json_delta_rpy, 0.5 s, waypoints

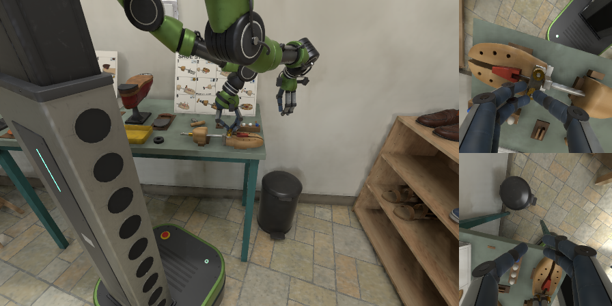R 546 -267 918, 0 -1 -100, -68 -73 1, 23, tips 0 -21 146, 12 19 146, -12 19 146. L 384 -102 861, 4 -5 -100, -62 78 -7, 6, tips 0 4 141, 12 -22 147, -12 -15 145. Base. Camera -292 -503 1265, 72 42 -56, 52 -86 2

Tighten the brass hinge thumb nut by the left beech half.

{"right": {"position": {"x": 0.3, "y": -0.2, "z": -0.3}, "thumb": {"thumb_x": 0.0, "thumb_y": 0.3, "thumb_z": -0.1}, "index": {"index_x": 0.0, "index_y": -0.2, "index_z": -0.1}, "middle": {"middle_x": 0.0, "middle_y": -0.1, "middle_z": 0.0}}, "left": {"position": {"x": 1.0, "y": -1.4, "z": -2.6}, "rotation": {"roll": -0.6, "pitch": -0.3, "yaw": -7.6}, "grip": 0.00, "thumb": {"thumb_x": 0.0, "thumb_y": -11.7, "thumb_z": -5.1}, "index": {"index_x": 0.0, "index_y": 0.1, "index_z": 0.1}, "middle": {"middle_x": 0.0, "middle_y": 18.0, "middle_z": -8.5}}, "base": {"forward": 0.1, "left": 0.0, "turn_left": 0.0}}
